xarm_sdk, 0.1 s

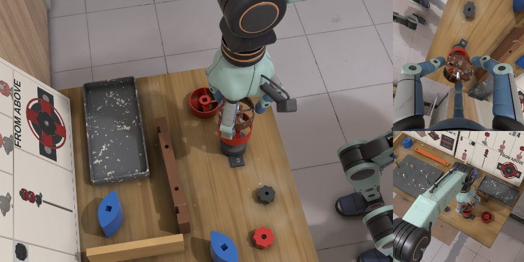R 523 32 980, 0 0 -100, 100 -3 0, 58, tips 0 -37 146, 32 19 147, -32 19 147. Base. Camera 681 464 1684, -10 -50 -86, -97 22 -1
arm.set_servo_cartesian([523.1, 32.5, 980.2, -179.9, -0.1, 88.2])
arm.set_gripper_position(348)
arm.move_thumb(0.0, -37.0, 146.3)
arm.move_index(31.8, 18.7, 146.7)
arm.move_middle(-32.4, 18.7, 146.6)
base.move(0.0, 0.0, 0.0)

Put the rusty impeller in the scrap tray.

arm.set_servo_cartesian([522.9, 32.6, 980.1, -179.8, -0.1, 88.2])
arm.set_gripper_position(241)
arm.move_thumb(0.0, -32.1, 145.5)
arm.move_index(25.0, 14.4, 145.3)
arm.move_middle(-26.2, 15.0, 145.3)
